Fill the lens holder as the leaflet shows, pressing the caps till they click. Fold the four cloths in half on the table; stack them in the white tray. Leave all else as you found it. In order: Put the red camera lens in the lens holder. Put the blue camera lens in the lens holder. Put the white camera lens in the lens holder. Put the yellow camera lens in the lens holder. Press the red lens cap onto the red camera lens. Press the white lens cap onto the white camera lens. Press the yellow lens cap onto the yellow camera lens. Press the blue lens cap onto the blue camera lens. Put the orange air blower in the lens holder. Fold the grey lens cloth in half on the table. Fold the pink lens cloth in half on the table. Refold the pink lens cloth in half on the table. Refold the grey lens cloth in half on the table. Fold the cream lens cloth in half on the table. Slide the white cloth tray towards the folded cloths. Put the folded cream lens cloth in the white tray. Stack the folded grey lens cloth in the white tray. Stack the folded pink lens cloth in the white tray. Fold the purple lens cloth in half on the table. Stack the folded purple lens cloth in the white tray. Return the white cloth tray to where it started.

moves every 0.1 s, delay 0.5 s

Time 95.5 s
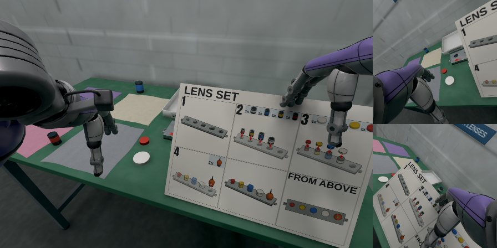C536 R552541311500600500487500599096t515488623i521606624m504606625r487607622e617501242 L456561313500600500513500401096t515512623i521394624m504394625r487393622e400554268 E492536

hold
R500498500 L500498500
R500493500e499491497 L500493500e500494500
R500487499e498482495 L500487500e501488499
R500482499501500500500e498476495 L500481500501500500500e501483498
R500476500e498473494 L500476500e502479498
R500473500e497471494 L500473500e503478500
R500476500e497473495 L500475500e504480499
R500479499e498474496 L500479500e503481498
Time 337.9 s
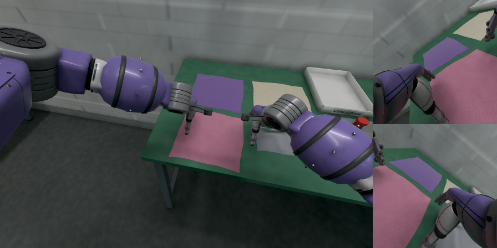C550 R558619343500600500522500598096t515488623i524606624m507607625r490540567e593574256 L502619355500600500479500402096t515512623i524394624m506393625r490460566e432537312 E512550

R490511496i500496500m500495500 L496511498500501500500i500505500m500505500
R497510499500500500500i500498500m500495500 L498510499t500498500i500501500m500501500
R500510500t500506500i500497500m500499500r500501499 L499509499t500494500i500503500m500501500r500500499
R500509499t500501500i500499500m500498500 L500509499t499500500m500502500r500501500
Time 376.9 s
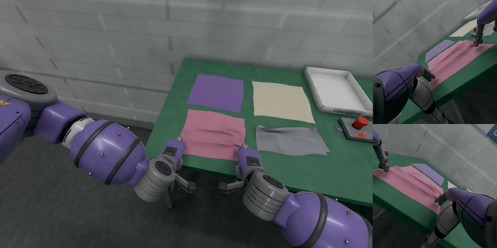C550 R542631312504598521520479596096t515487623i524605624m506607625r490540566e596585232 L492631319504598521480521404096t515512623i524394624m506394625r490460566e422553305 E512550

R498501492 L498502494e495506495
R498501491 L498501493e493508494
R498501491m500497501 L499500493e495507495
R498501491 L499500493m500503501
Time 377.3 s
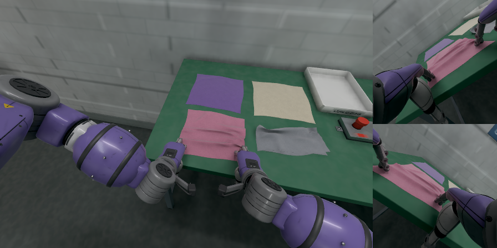C550 R542634311504598521520479596096t515487623i524605624m506607625r490540566e595585231 L492634319504598521480521404096t515512623i524394624m506394625r490460566e423554305 E512550

R498501491m500496501 L498500493m500504501
R498501491 L498501493
R498501490m500496500 L499501493m500504500
R499501490m500495501 L499501493
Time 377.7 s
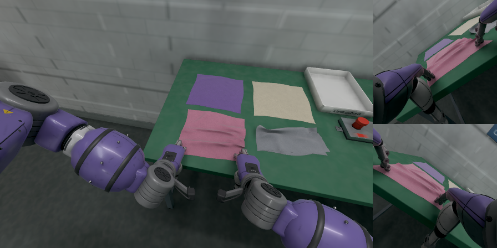C550 R541634308504598521520479596096t515487623i524606624m506609625r490540566e596586229 L491634316504598521480521404096t515512623i524394624m506391625r490460566e421557303 E512550

R499501490 L499501492
R498501491m499495501 L499501493m500504501
R498501491m499494501 L498501493m500505501
R498501491 L498501493
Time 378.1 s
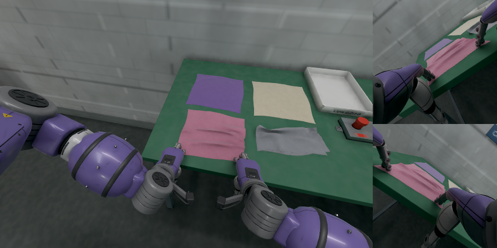C550 R540634304504598521520479596096t515487623i524606624m506609625r490540566e596586227 L491634313504598521480521404096t515512623i524394624m506392625r490460566e420558302 E512550

R498501491m500493501 L499501492
R499501491 L499502492
R499501491 L498502493m500506501
R498501491m500493501e502499498 L498501493e501500501
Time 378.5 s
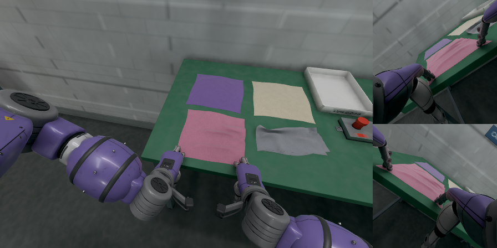C550 R540634300504598521520479596096t515487623i524606624m506608625r490540566e596586225 L490634310504598521480521404096t515512623i524394624m506392625r490460566e420560301 E512550

R497501492 L498501493m500507502
R498501495
hold
Lm500508502
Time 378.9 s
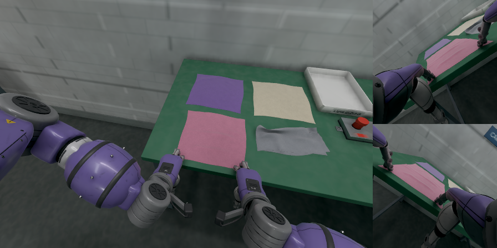C550 R539634296504598521520478596096t515487623i524606624m506607625r490540566e596586222 L490634307504598521480521404096t515512623i524394624m506392625r490460566e419561300 E512550

hold
Rm500493502
Lm499509501
hold
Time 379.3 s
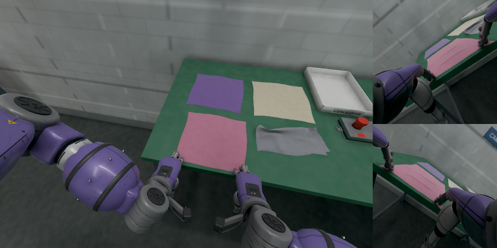C550 R538634294504598521520478595096t515487623i524606624m506606625r490540566e597586222 L489634306504598521480522404096t515512623i524394624m507392625r490460566e420561301 E512550

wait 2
R500497501 L500497501
R501492504 L500493504
R502492511 L502493511
R503496516m500503499 L505496517m500497499
R503498519m500506499 L505499520m501494499e502491505
R503499519 L505499520m501494499e503491505
R502503512m500503499 L503502512m500496500
R500506504 L501505504m500498500
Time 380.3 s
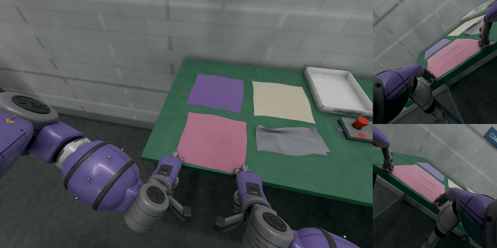C550 R538632295504598521520479596096t515487623i524606624m506600627r490540566e597586223 L489632307504598521480521404096t515512623i524394624m506400626r490460566e419559301 E512550

R500508500 L500507500
R500508500 L500507500
R500505498 L499505498
R500503495 L498503495
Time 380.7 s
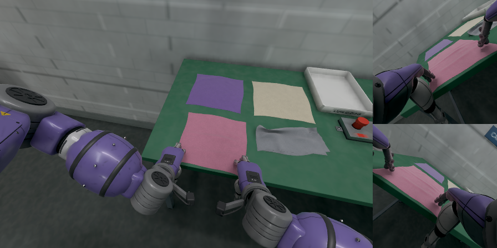C550 R540631303504598520521479596096t515487623i524606624m506606626r490540566e596586227 L491632315504598520480521404096t515512623i524394624m507395625r490460566e420557303 E512550

R500502494 L498502493
R499501494m500498501 L498502492
R499501493m500497501 L498502492m500504501
R498502493m500496501 L498502492m500505501
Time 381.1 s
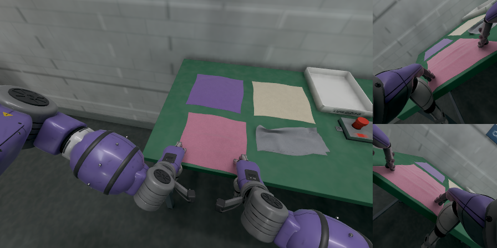C550 R540634304504598521520479596096t515487623i524606624m506606625r490540566e595587227 L492634315504598521480521404096t515512623i524394624m506394625r490460566e420558302 E512550

R498501494 L498501492m500506501
R498501494m500494501e502499500 L498502492m499507501e501501501
R499501494 L498502491m499507501
R499501494i500499500m500493501 L498501491i500502501m499508501
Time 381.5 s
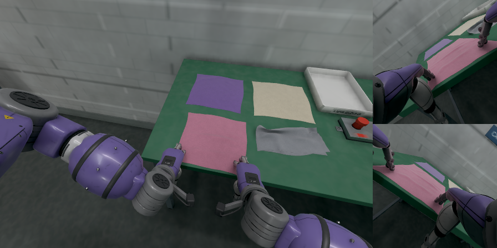C550 R539634301504598521520479596096t515487623i524606624m506609625r490540566e596587225 L491634313504598521480522404096t515512623i524393624m507390625r490460566e420559301 E512550

R499501493 L498501491
R499501493m500493502 L498502492i500501500m500508501
R499501495 L498502494
L499502496m500507502
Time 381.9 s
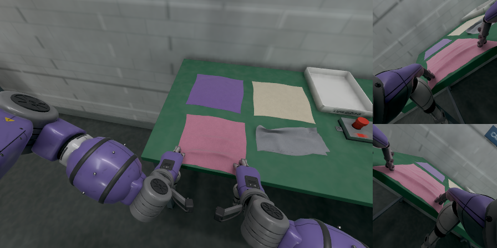C550 R539634299504598521520478596096t515487623i524606624m506609625r490540566e596586224 L490634309505598521480522404096t515512623i524393624m506391625r490460566e420560301 E512550

Ri500503499 Li500499500m500507502
hold
Ri500504499 Li500498499
Rm500494501
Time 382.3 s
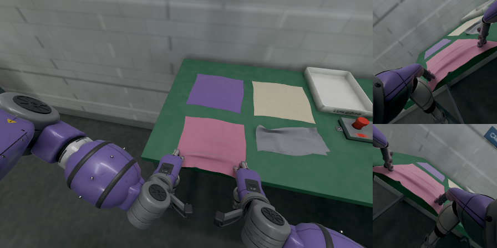C550 R538634297504598521520478595096t515487623i524604625m506607625r490540566e596586223 L490634307505598521480522404096t515512623i524395624m506393625r490460566e420561301 E512550

Ri500501499
hold
R500501499t500503501i500494501m500496500 L499502499t500498501i500502501m500504501
R501495502t500508502i500489502m500498500 L500496501t500492501i500508500m500501500
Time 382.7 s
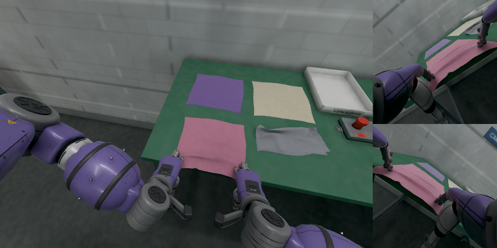C550 R538634296504598521520478595096t515487623i524605625m506607626r490540566e596586223 L490634307505598522480522405096t515512623i524395625m506393625r490460566e420561301 E512550

R502490506500500500500t500512502i500484502m500499500 L501491505499500500500t500489501i500511500
R504492511505500499500t500511501i500486501m500501500 L502492510505500499500t500488501i500511500m500499500
R505499511510500498500t500510500i500496500 L502499511510500498500t500491500m501500500
R506503510513500497500t500508499i500498499 L502503511513500497500t500489501i500504501m500509500r500500499
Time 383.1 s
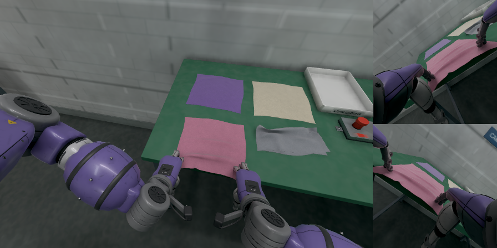C550 R538633296504598521520479596096t515489623i524603624m506607625r490540566e596586223 L490634307504598521480522404096t515511623i524397625m506394625r490460566e420561301 E512550

R505504509514500497500t500502500i500499500m500496500 L502503511513500497500t500499500i500502500m500502500r500500501e501515492
R504504510t501517500i499489500m500486501r500501498 L502503510508500498500t500498500i500504500m500505500
R503502511503500500500t500501500i500498500m500496500r500501500 L502502511i500502499m500507499r500500501
R503501512m500495500r500500501 L503501512i500502500m500511500
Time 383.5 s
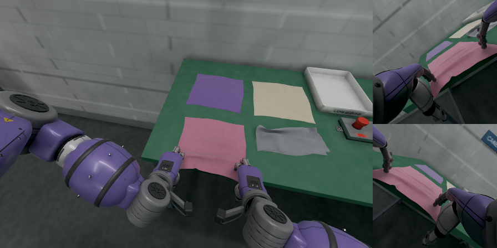C550 R540631300506596528520472594081t515501625i524588626m506606626r490540566e596586223 L490631310506596528480528406082t515498625i523409625m506394626r490460566e420561300 E512550

R502502512m500494499e500499509 L503502512m500512500
R502502512m500489500 L503502511t501484499i500508500m500506500r500500498
R502501511t500508500i500497500m500498500r500500499 L502501511t500500499i501500500m500501500r500500499
R501496507499500500500t501525497i499488499m500493499r500500497 L501497507499500501500t500497500i500502500m500503500
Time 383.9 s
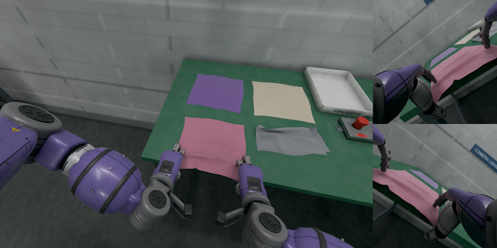C550 R542632305508591540519459589061t516513625i523582626m506597626r490540565e596587222 L492632316509591540481540410072t515494625i523413626m506401625r490460567e420564299 E512550

R500492503497500500500t500499500i500501500m500497500r500501500 L500493503498500501500t499508500i500496500m500502500r500500501
R501489502497500501500t500493500m500496500r500500501 L500490501497500500500m500502500
R501487503497500501500t500490500 L501489501497500500500
R500489501497500500500 L501490501497500501500
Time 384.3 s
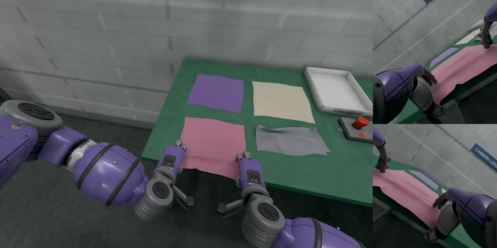C550 R543633310508591540519459589065t515508625i523586625m506590626r490540566e595587225 L493633320509591539481540410056t516485624i524417626m506412625r490460565e421563299 E512550

R500490500497500500500t500499500 L500490501497500501500e498490504
R500494500 Le499492503
L500498500499500500500
hold
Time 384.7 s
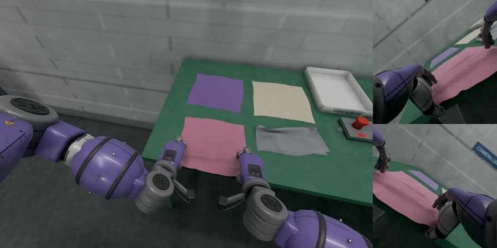C550 R543629311507593536519463591064t515507625i523586625m506587625r490540566e596585227 L493629321508593536481537409064t515493624i524414626m506413625r490460566e419561300 E512550

hold
hold
R500502498497500501500t500504500i500495500m500495500 L500501498497500501500t500495500i500504500m500505500
R500504496493500502500 L499503497493500502500
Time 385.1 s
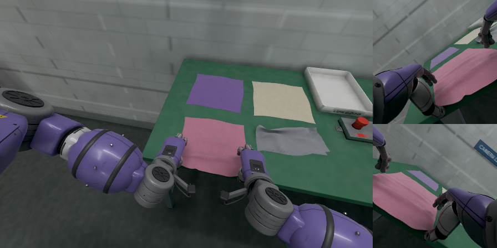C550 R543626311507594534519466592065t515506625i523586625m506587626r490540566e597585228 L493627322507594533481534408064t515493624i524414626m506413625r490460566e419558301 E512550

R499504496491500502500t500504500i500495500m500495500 L499504497491500502500i500504500m500505500
R499503497491500502500t500504500i500495500m500495500 L499504496491500501500t500496500i500505500m500505500
R499503496492500502500t500504500i500495500m500495500 L499503496492500502500t500496500i500505500m500505500
R499503496493500501500t500504500i500495500m500495500 L500502497493500502500t500496500i500505500m500505500
R499502497495500501500t500504500i500495500m500495500 L500501498495500501500t500496500i500505500m500505500
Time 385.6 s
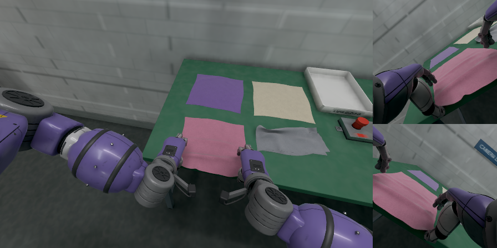C550 R543627310506595531520469593061t515508625i523584625m506584626r490540566e597584229 L493627321506595530480531407061t515491624i524415626m506416625r490460566e419557302 E512550

Rt500504500i500495500m500495500 L500501499t500496500i500505500m500505500
Rt500504500i500495500m500494500 Lt500496500i500505500m500505500
Rt500504500i500495500m500494500 L500500500t500496500i500505500m500505500
Rt500505500i500495500m500494500 Lt500496500i500505500m500505500
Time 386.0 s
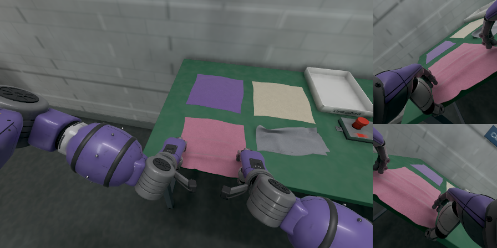C550 R542629308503598519520481596050t515513625i523578625m506578626r490540566e597584231 L492629319503598518480519404049t515486624i524421626m506422625r490460566e418556302 E512550

Rt500505500i500495500m500494500 Lt500496500i500506500m500505500
Rt500505500i500495500m500494500 Lt500495500i500506500m500505500
Rt499505500i500495500m500494500 Lt500495500i500506500m500505500
Rt499505500i500495500m500494500 Lt500495500i500506500m500505500
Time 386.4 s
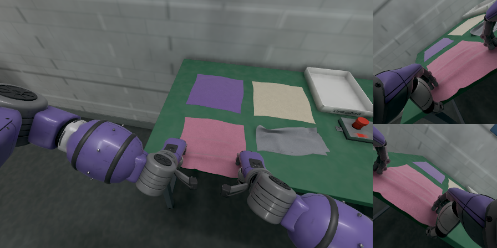C550 R542629308503599516521484597040t515517625i523572625m506572626r490540566e597584231 L492629318503599515480516403039t515482624i523427626m506428625r490460566e418555302 E512550

Rt500506500i500495500m500494500 Lt500495500i500506500m500505500
Rt500506500i500495500m500494500 Lt500495500i500506500m500505500
Rt500506500i500495500m500494500 Lt500495500i500506500m500505500
Rt500506500i500494500m500494500 Lt500495500i500506500m500505500
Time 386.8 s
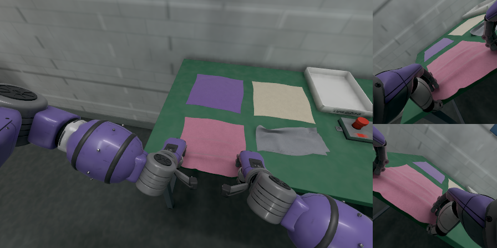C550 R542629308503599516521484597027t516523625i523566625m506564626r490540566e597584231 L492629318503599515480516403027t515477624i524434626m506434625r490460566e418555302 E512550

Rt500506500i500494500m500494500 Lt500495500i500506500m500505500
Rt500506500i500494500m500494500 Lt500495500i500506500m500505500
Rt500506500i500494500m500494500 Lt500495500i500507499m500505500
Rt500506499i500494499m500496499 Lt500495500i500506499m500506500
